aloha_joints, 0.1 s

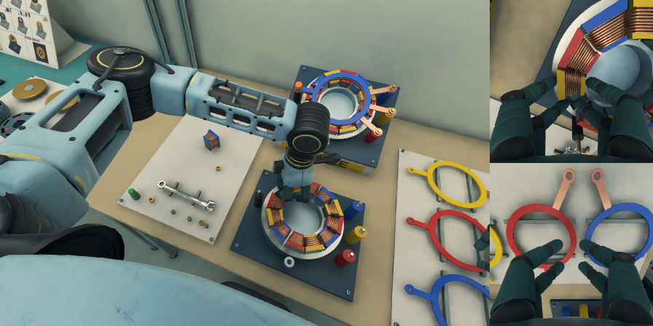R joints 114 88 -125 116 -94 79 28, 388 -396 966, 0 0 -100, -100 0 0, 21, tips 19 -19 131, 19 19 131, -19 18 131, -19 -19 131. L joints 83 23 -98 104 80 -80 113, 403 22 938, 1 -1 -100, -86 -50 -1, 38, tips 18 27 130, 19 -27 131, -19 -11 132, -19 11 131. Torso joints 759. Base. Camera 119 25 1447, 51 21 -83, 38 -93 0
[1.449, 0.405, -1.717, 1.822, 1.401, -1.403, 1.966, 0.34, 0.018, 0.027, 0.130, 0.019, -0.027, 0.131, -0.019, -0.011, 0.132, -0.019, 0.011, 0.131, 1.985, 1.531, -2.185, 2.017, -1.647, 1.380, 0.493, 0.19, 0.019, -0.019, 0.131, 0.019, 0.019, 0.131, -0.019, 0.018, 0.131, -0.019, -0.019, 0.131, 0.759, 0.000, 0.000, 0.000]

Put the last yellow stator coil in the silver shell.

[1.450, 0.405, -1.717, 1.826, 1.400, -1.404, 1.970, 0.43, 0.018, 0.030, 0.130, 0.019, -0.030, 0.131, -0.019, -0.028, 0.131, -0.019, 0.030, 0.131, 1.986, 1.535, -2.184, 2.020, -1.648, 1.382, 0.493, 0.19, 0.019, -0.018, 0.131, 0.019, 0.019, 0.131, -0.019, 0.018, 0.132, -0.019, -0.019, 0.131, 0.759, 0.000, 0.000, 0.000]
